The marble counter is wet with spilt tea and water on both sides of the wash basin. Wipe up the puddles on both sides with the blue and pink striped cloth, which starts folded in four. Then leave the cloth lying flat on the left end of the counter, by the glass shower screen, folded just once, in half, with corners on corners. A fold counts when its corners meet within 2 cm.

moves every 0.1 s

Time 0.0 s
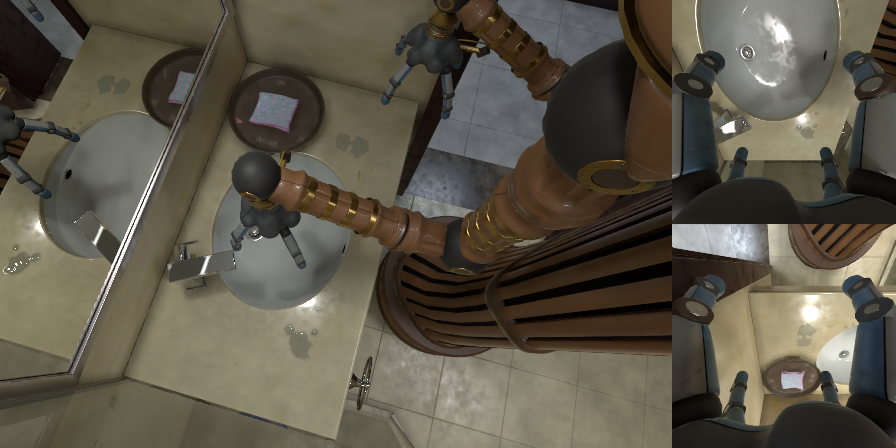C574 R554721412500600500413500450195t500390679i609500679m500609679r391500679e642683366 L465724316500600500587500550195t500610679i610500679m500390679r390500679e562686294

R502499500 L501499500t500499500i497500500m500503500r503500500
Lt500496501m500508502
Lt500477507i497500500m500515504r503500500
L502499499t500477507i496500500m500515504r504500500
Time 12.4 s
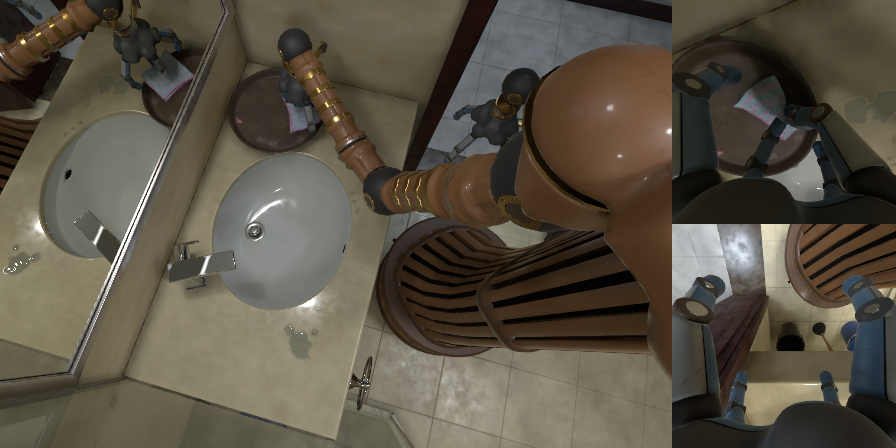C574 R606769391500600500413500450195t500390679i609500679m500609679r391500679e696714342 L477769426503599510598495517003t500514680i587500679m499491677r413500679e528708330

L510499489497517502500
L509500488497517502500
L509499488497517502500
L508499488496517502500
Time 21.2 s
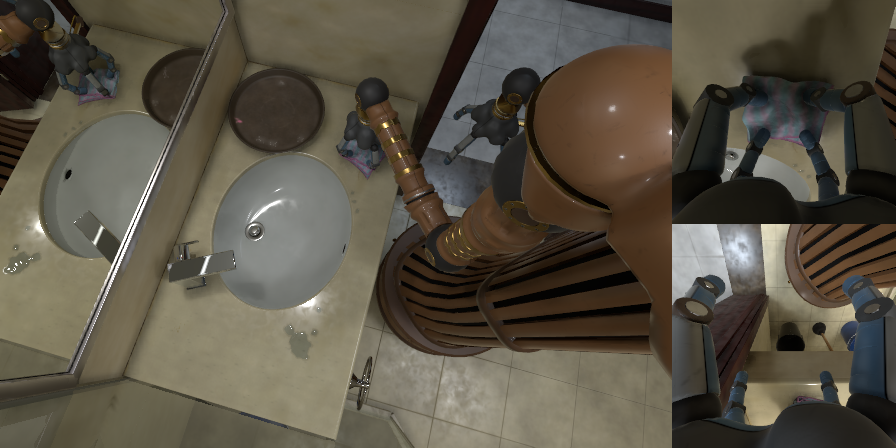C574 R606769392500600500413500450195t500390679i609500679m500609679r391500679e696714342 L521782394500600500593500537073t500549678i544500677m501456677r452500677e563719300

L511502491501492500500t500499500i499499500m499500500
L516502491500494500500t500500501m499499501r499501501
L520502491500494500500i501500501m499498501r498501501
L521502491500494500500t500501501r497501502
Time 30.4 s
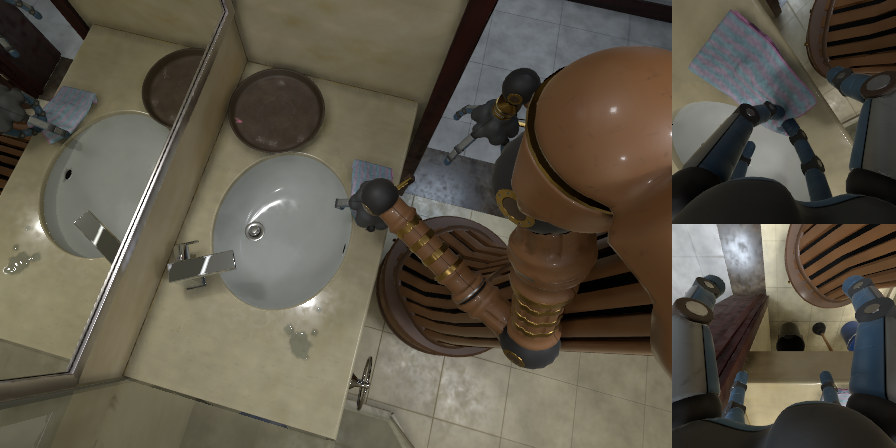C574 R606769391500600500413500450195t500390679i609500679m500609679r391500679e696714342 L525773338503598521599500484155t500587679i512500679m500413679r490499677e594704251

L496500467500501500500
L496500467500502500500
L496500467
L495500468500501500500
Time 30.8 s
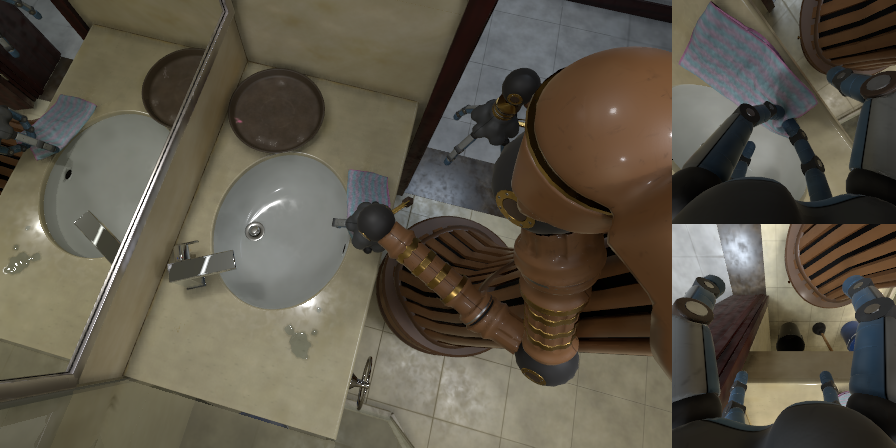C574 R606769391500600500413500450195t500390679i609500679m500609679r391500679e696714342 L523773326504598521598500482155t500587679i512500679m500413679r490499677e599699244

L494500467500502500500
L494500467
L493500467499502500500
L492500467499502500500
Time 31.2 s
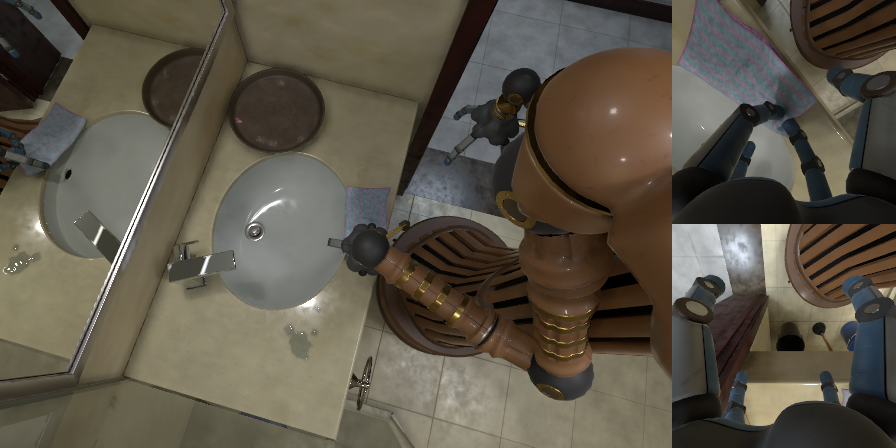C574 R606769391500600500413500450195t500390679i609500679m500609679r391500679e696714342 L520773311505598521598500479155t500587679i512500679m500413679r490499677e602694238

L491500467500502500500
L491500466500503501500
L490500466
L490500467500502500500
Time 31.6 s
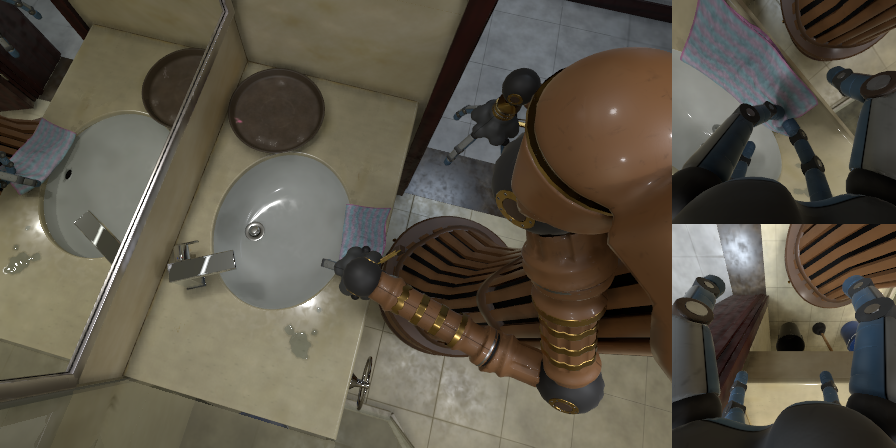C574 R606769391500600500413500450195t500390679i609500679m500609679r391500679e696714342 L516773296505598521597500476155t500587679i512500679m500413679r490499677e603690233

R500500500 L490500467500502500500
L490500467499502500500
L490500469499503500500
L489500471499503501500
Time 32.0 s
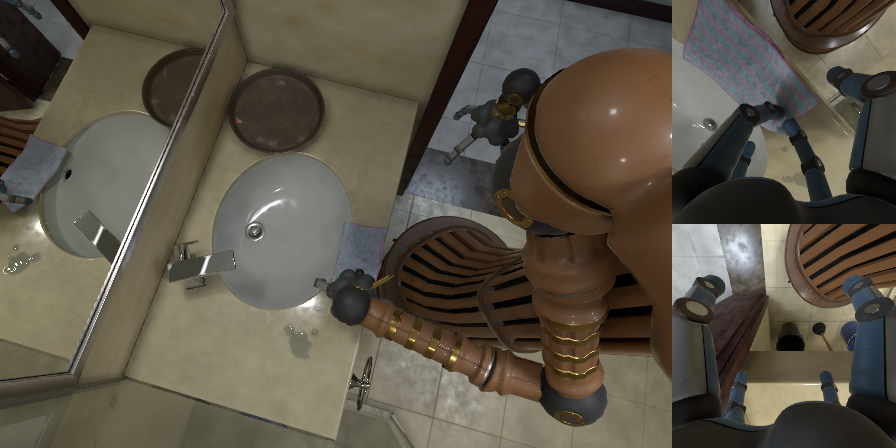C574 R606769391500600500413500450195t500390679i609500679m500609679r391500679e696714342 L511773280506598520596500471155t500587679i512500679m500413679r490500677e602687229

L489500473498503501500
L489499474497504501500
L488499475497504501500
L488500476497503501500
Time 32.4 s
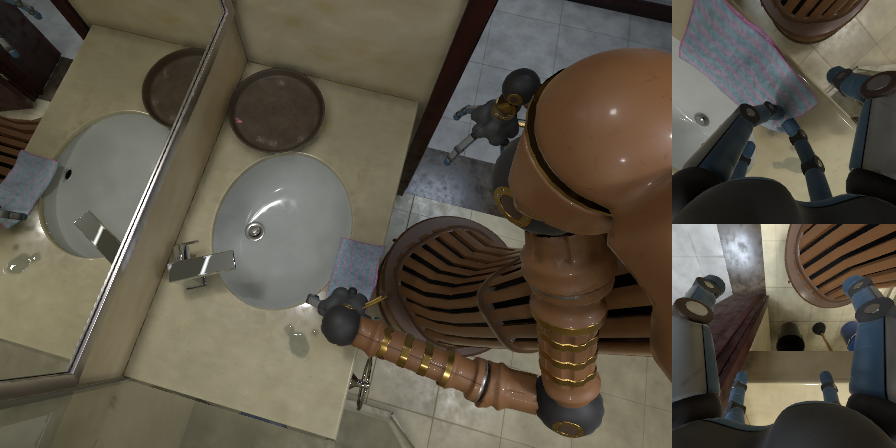C574 R606769391500600500413500450195t500390679i609500679m500609679r391500679e696714342 L506773270506598517594500467155t500587679i512500679m500413679r490500677e599686225

L488500476497503501500
L488499475497504502500
L487499476497504502500e490493489
L488500476497503501500
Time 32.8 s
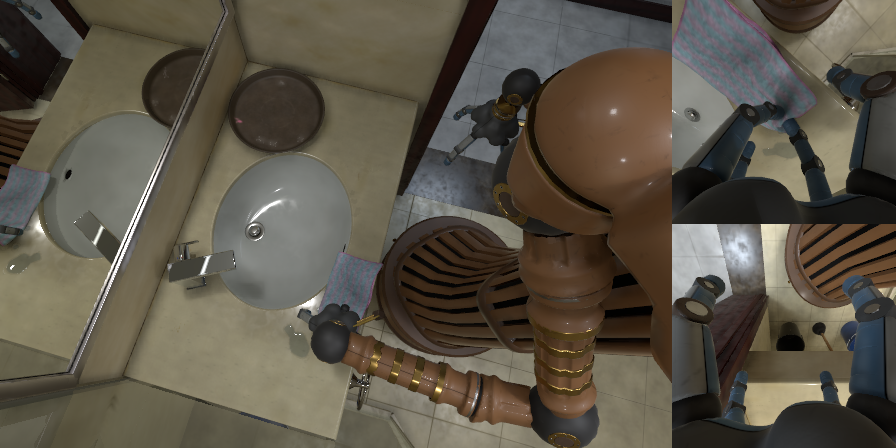C574 R606769391500600500413500450195t500390679i609500679m500609679r391500679e696714342 L500773258505599512592500461155t500587679i512500679m500413679r490500678e595684221

L488500475498503501500
L489499476498503501500
L494499486498502501500
hold
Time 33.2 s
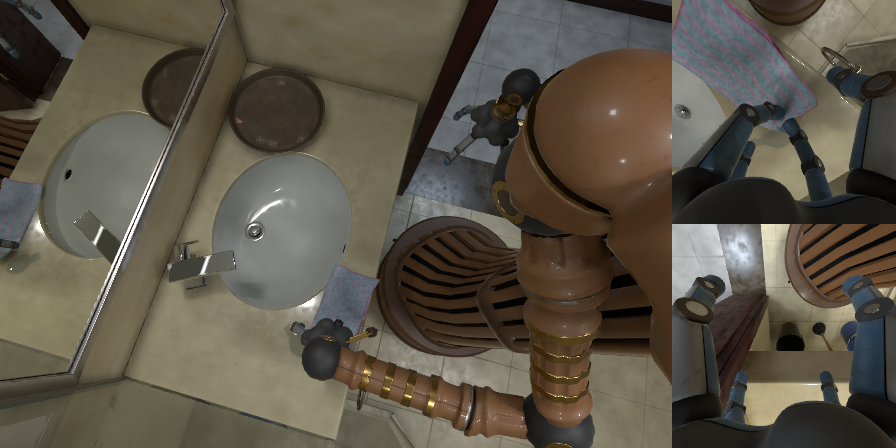C574 R606769391500600500413500450195t500390679i609500679m500609679r391500679e696714342 L496773249505599510591500458155t500587679i512500679m500413679r490500678e591682218

L500499501
hold
hold
hold
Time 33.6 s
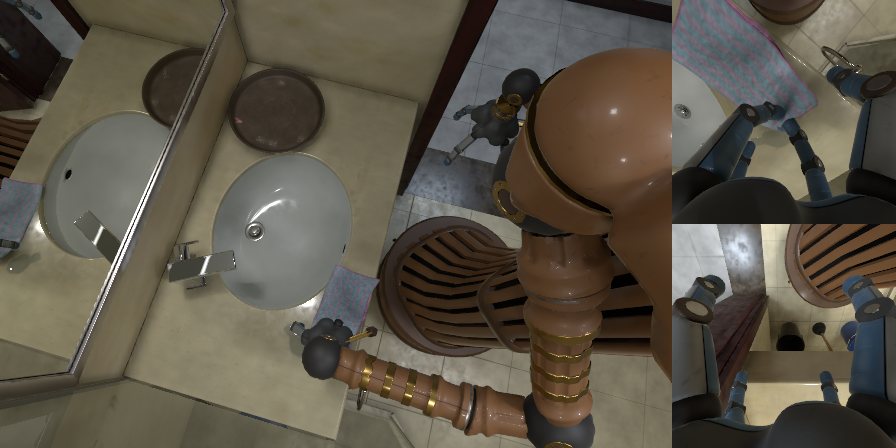C574 R606769391500600500413500450195t500390679i609500679m500609679r391500679e696714342 L496773249505599510591500458155t500587679i512500679m500413679r490500678e591682218

L501500501
L501499502
hold
hold
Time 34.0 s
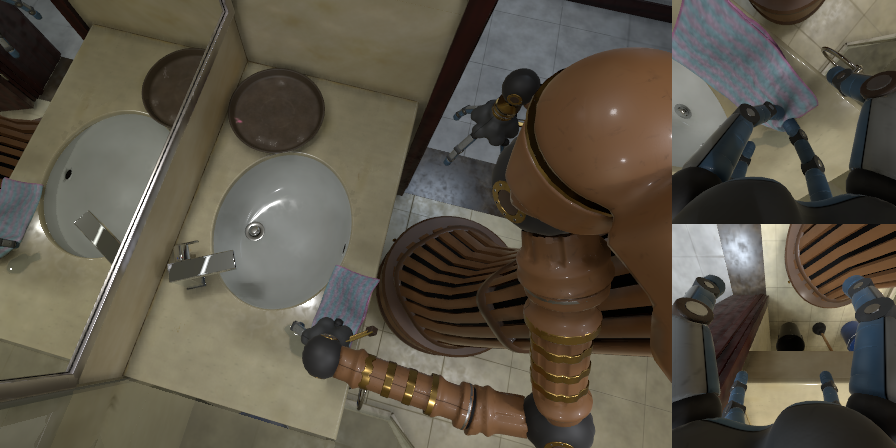C574 R606769391500600500413500450195t500390679i609500679m500609679r391500679e696714342 L496773250504599510591500458155t500587679i512500679m500413679r490500678e591682218

hold
hold
hold
hold
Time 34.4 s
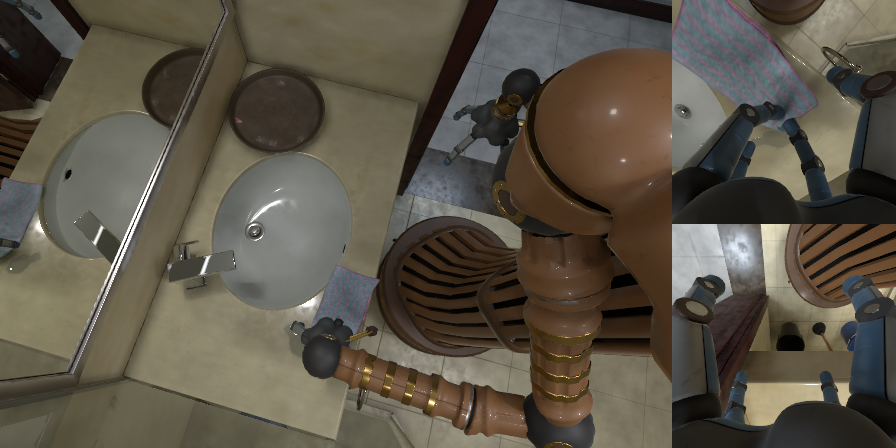C574 R606769391500600500413500450195t500390679i609500679m500609679r391500679e696714342 L496773250504599510591500458155t500587679i512500679m500413679r490500678e591682218

L494500495500503500500
L487500490501506500500
L484499488501507499500
L484499487500506499500
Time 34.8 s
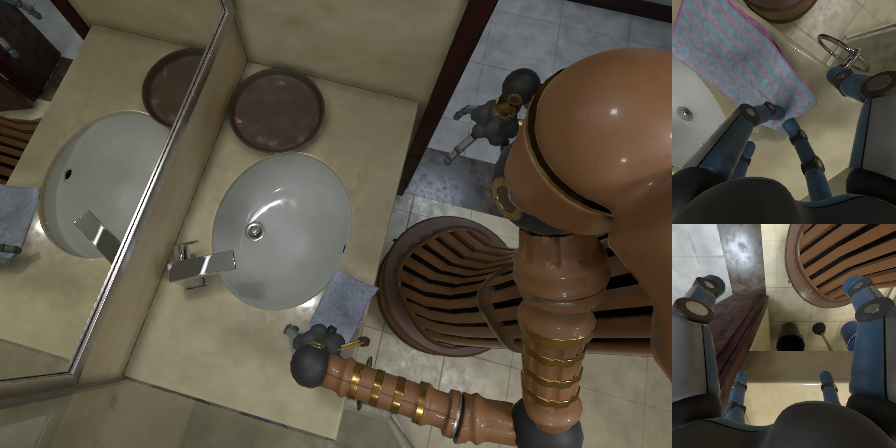C574 R606769391500600500413500450195t500390679i609500679m500609679r391500679e696714342 L490773245506599510587500450155t500587679i512500679m500413679r490500678e586681215

L485500488500506500500
L485499488501506500500
L485499489501506500500
L485499489500506500500
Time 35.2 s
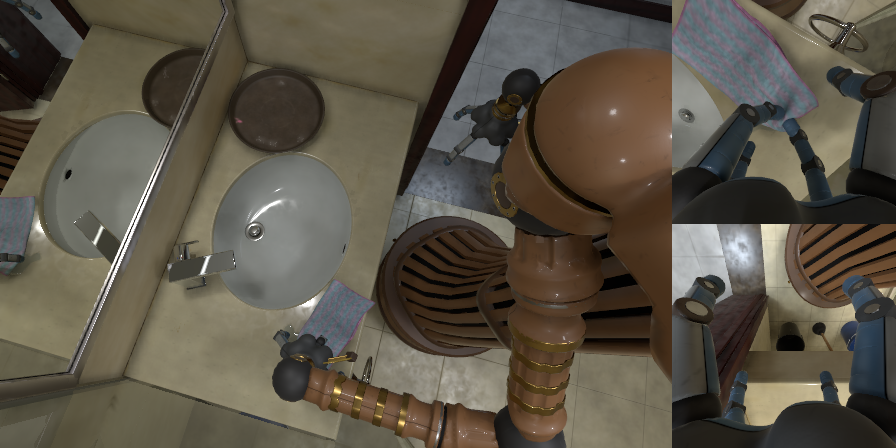C574 R606769391500600500413500450195t500390679i609500679m500609679r391500679e696714342 L483773240508599511582500442155t500587679i512500679m500413679r490500678e578680212

L485499490500507500500
L484499491500507500500
L484499492500506500500
L484499494500506501500
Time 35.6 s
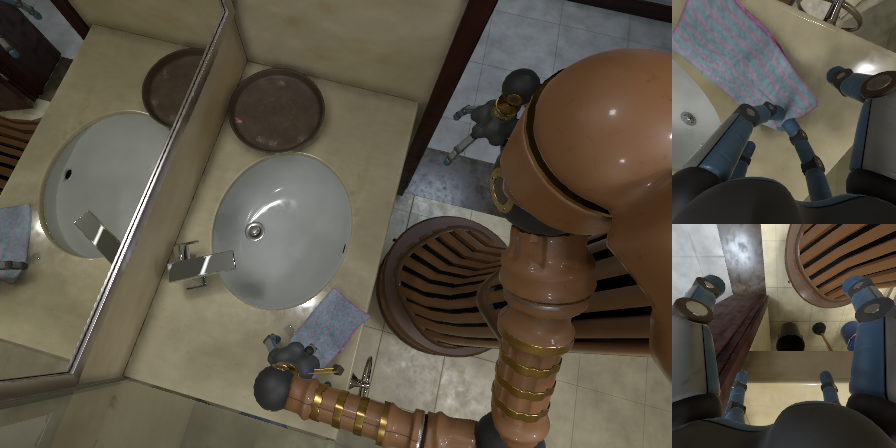C574 R605769391500600500413500450195t500390679i609500679m500609679r391500679e696714342 L476773236510599511576500434155t500587679i512500679m500413679r490500678e569678210

L486499496500506501500
L487499497500506500500
L486499499500506500500
L486499500500506501500
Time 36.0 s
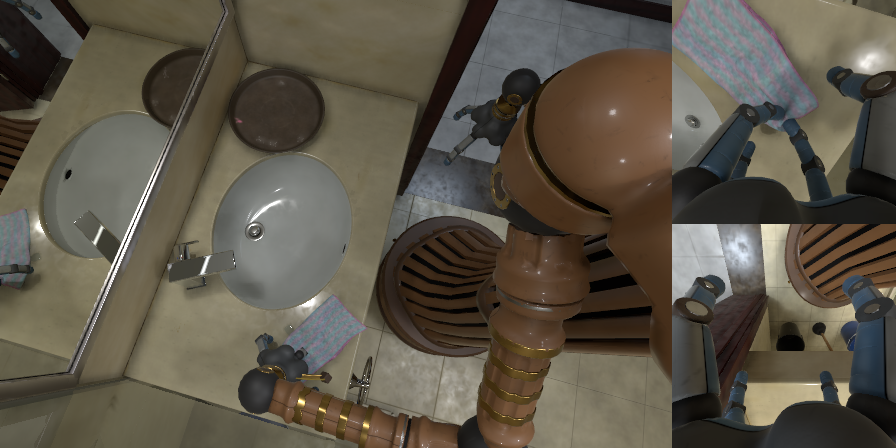C574 R606769391500600500413500450195t500390679i609500679m500609679r391500679e696714342 L470773235511599510570500428155t500587679i512500679m500413679r490500678e562677208

L486499500500506501500
L486499500500507500500
L485499502500507500500
L485499502499506501500e486505504
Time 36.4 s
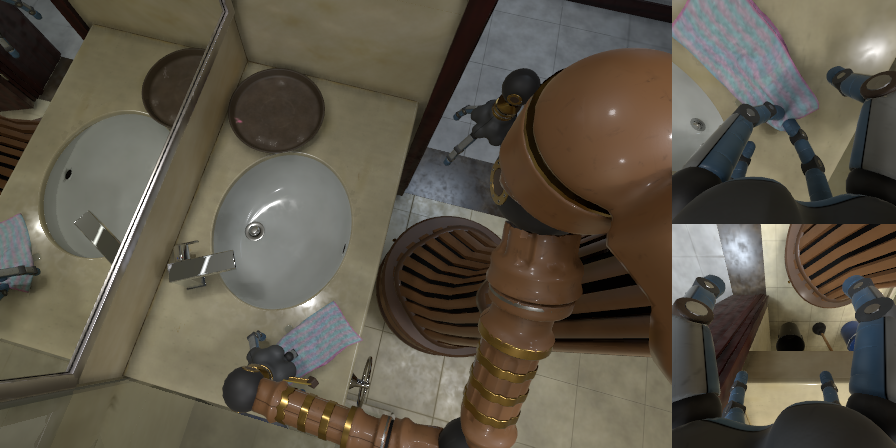C574 R606769391500600500413500450195t500390679i609500679m500609679r391500679e696714342 L464773235512599509562500422155t500587679i512500678m500413679r490500678e554676208

L486499502499506501500e490511510
L487499502500506500500e488508508
L486499502500506500500
L485500502500506501500
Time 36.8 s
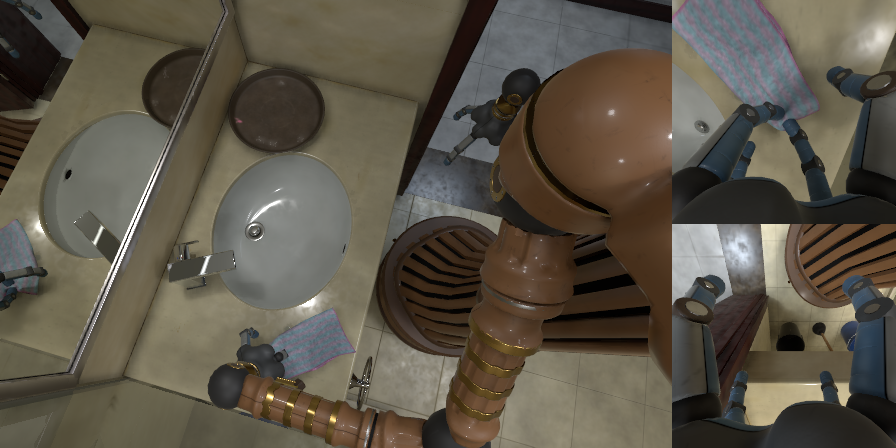C574 R606769391500600500413500450195t500390679i609500679m500609679r391500679e696714342 L456773235512599508553500415155t500587679i512500678m500413679r490500678e548679210

L485499502500506501500
L486499502499506500500
L486499503499507501500
L486499503500507501500
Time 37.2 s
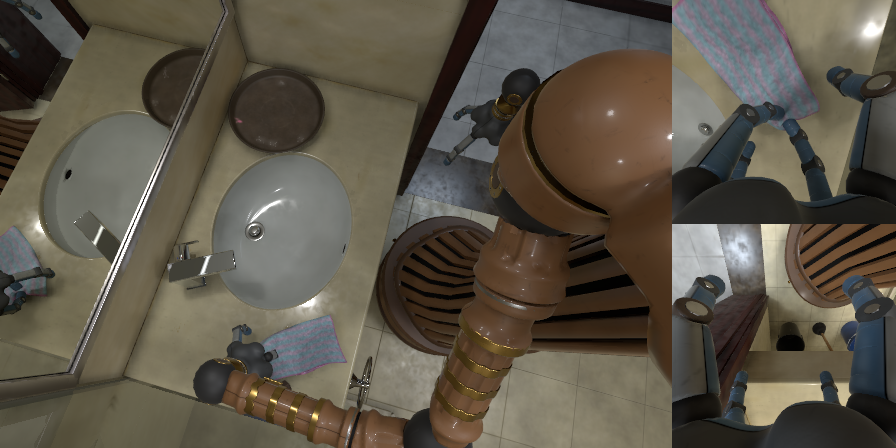C574 R605769391500600500413500450195t500390679i609500679m500609679r391500679e696714342 L450774236513599506545500410155t500587679i512500678m500413679r490500678e540677210

L485499503500506500500
L485499503500505500500
L485499504500504501500
L485499504500505501500
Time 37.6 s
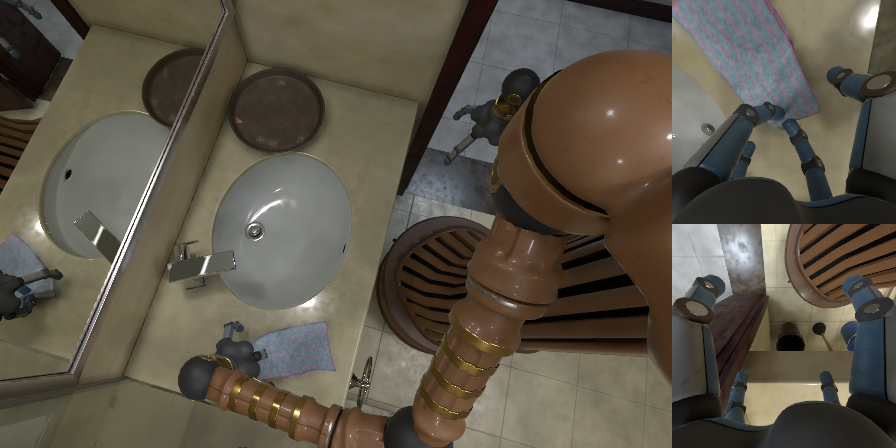C574 R605769391500600500413500450195t500390679i609500679m500609679r391500679e696714342 L443774238513599506538500407155t500587679i512500678m500413679r490500678e532675211

L486499504500505501500
L486499504500505500500
L485499505500505500500
L485499505499505501500
